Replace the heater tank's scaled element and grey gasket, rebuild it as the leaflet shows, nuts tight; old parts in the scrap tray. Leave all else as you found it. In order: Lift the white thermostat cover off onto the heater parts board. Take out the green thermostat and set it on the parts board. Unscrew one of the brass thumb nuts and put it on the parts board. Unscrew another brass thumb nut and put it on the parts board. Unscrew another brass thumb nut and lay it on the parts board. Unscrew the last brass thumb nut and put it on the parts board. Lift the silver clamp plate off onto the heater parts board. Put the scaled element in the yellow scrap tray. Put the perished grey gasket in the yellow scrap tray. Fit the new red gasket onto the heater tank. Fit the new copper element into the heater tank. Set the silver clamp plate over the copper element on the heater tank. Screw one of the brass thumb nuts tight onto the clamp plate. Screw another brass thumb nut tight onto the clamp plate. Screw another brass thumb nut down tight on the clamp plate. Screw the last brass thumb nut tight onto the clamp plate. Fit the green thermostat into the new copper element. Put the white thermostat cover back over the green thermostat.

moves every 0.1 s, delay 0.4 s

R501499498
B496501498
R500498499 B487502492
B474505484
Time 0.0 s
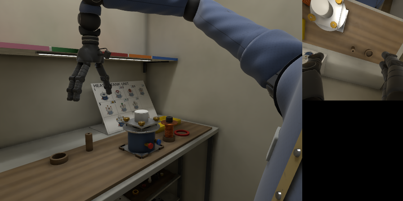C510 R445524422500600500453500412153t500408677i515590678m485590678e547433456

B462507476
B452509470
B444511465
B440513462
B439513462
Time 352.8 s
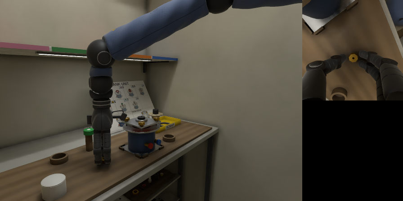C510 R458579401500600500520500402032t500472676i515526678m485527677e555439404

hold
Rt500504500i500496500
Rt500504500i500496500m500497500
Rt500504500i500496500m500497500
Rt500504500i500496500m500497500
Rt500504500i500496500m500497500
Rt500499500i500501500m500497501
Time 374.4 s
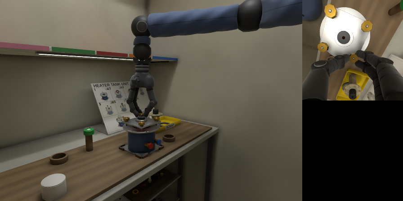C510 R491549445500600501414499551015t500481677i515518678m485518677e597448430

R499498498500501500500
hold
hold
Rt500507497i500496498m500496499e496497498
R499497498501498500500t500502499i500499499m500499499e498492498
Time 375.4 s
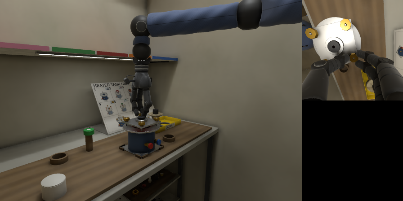C510 R491548445500600501447499584016t500480677i515519678m485518677e596447430

R500498499500452500500t500497500
R501499499500451500500m500501500
R500498500501452501500e496488497
R500498500501452500500
R500497499500452500500m500500501
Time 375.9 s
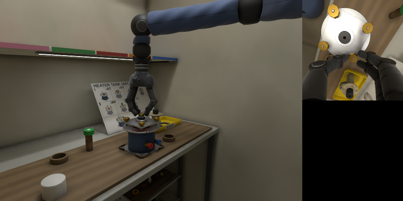C510 R491548445500600501404499528025t500476677i515523678m485523677e596442429

R500498499500452500500
R500499500500452500500e496491496
R499498500501450500500
R499498499501450500500e492488494
R499498498500450500500
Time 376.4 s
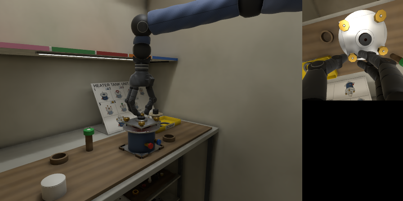C510 R491548445499600500419499442027t500474677i515524678m485524678e595435428

R499498498500450500500e492487493
R500498498500451500500
R500497498501451501500
R500499498501449501500e491486492
R500498498500448500500
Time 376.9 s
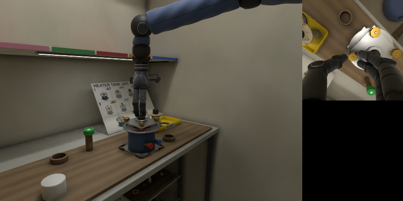C510 R490548446499600500500500400027t500474677i515524678m485524678e593428425

R499498498500448500500
R499498498500448500500
R501498498501447500500e488484488
R500497497501447501500
R501498497500447500500
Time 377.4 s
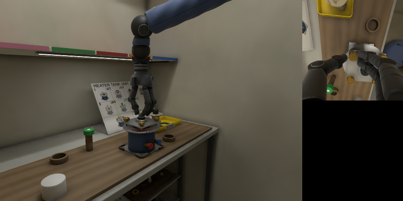C510 R490548445500600499581500442027t500474677i515524678m485524678e589419421

R501498498500450500500
R501498498500451500500
R501499498500455500500e494498496
R501501497500460500500e501511506
R501502499500472501500e504515509
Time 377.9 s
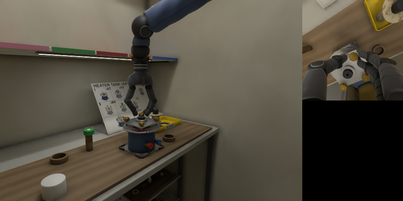C510 R490548445501600500593499536027t500474677i515524678m485524678e584409414

R500501499500488500500
R500499498500497500500
hold
hold
Rt500506500i500496501m500494500
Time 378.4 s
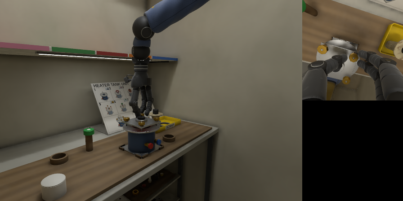C510 R491549445500600500549500587027t500474677i515524678m485524678e584407414

hold
Rt500506500i500495500m500494500
Rt500506500i500494500m500499500
Rt500502499i500498499m500498499
Rt500506497i500495498m500495498
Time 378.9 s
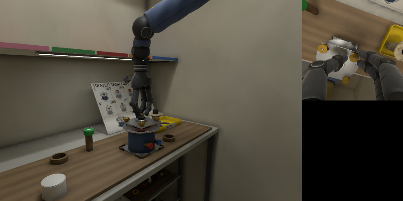C510 R490549445500600500548500588023t500477677i515523678m485522678e584408413

Rt500509496i500492497m500491497
R500498499t500508497i500493498m500492498
R500498499501512500500m500493498
R500498499501533500500i500494498m500494498
R500498499500548500500t500508497
R500498500500552500500t500509497i500493498m500494498
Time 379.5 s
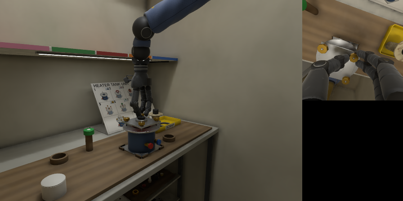C510 R490549445500600500548500588017t500480677i515520678m485519678e584408414

R500498500500554500500t500510496i500493497m500493497
R500498499500553500500i500493497
R500498499500552500500
R501498499500552500500m500494498e503521508
R501498499500551500500
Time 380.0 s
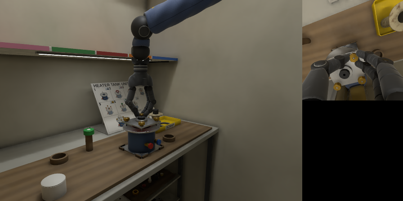C510 R490549445500600500594500534014t500481676i515518678m485517678e587414418

R501498498500550500500
R501498498500550500500e501519506
R501498498499550500500
R501498498499550500500
R501498498500551500500e500518504
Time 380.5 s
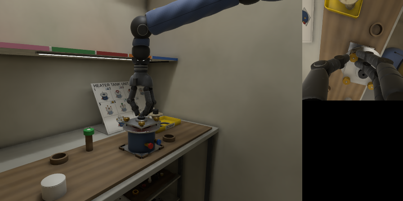C510 R490549446499600500581501441014t500481676i515518678m485517677e592425424

R501498497500550499500
R501498497499550500500
R501498497499549500500e501515503
R501498497500548500500
R501498496500548499500
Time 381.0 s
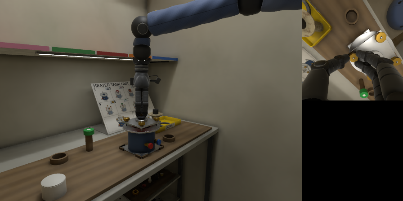C510 R491549446499600500499500400014t500481676i515518677m485516677e595434427

R500498496499549500500
R500498496499549500500e498513501
R500498496500548500500e496510500
R500498496500548500500e496511500
R499498496500547500500
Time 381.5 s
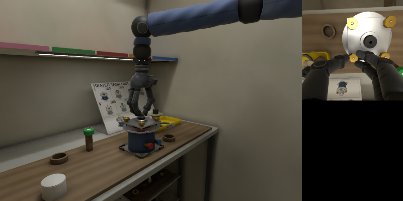C510 R491549446499600501419500441014t500481676i515518677m485516677e596441429

R499498496500547500500
R499498496499548500500
R499498497499548500500e495506499
R498498497500547500500e494500498
R498498497500533500500
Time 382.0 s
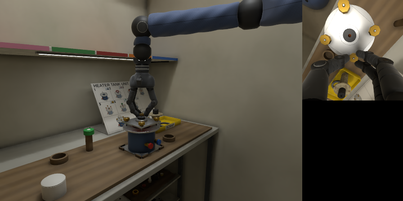C510 R492549445499600501404499527014t500481676i515518677m485516678e597446430

R499498498500514500500
R499498498
Rt500508497i500496499m500496499
Rt500507497
Rt500503499i500498500m500498500e498499499
